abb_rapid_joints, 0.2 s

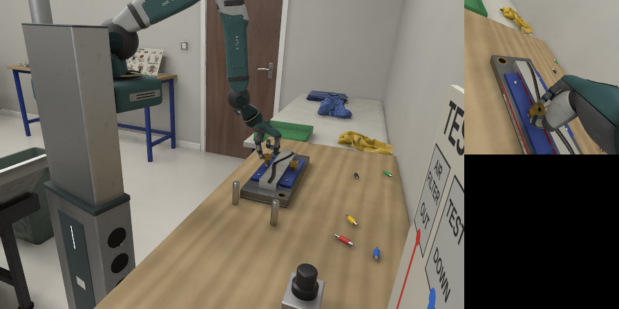R joints 47 51 123 -31 0, 392 -339 81, 0 0 -100, 67 -74 0, 15, tips 15 26 124, 15 67 125, 6 45 63. Torso joints 850. Base. Camera -550 -836 490, 77 53 -36, 58 -81 4
MoveAbsJ [47.5,50.9,123.3,-31.3,0.2], vmax, fine, tool0;
g_MoveTo 14.6;
Set_thumb [14.7,26.4,124.2];
Set_index [15.2,67.1,125.0];
Set_middle [6.4,44.8,62.9];
Set_torso [849.6];
Set_base [0.0,0.0,0.0];

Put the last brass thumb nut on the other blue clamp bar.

MoveAbsJ [47.5,51.3,123.1,-31.5,0.2], vmax, fine, tool0;
g_MoveTo 0.1;
Set_thumb [15.4,40.6,120.8];
Set_index [17.2,52.6,121.0];
Set_middle [6.4,44.8,62.8];
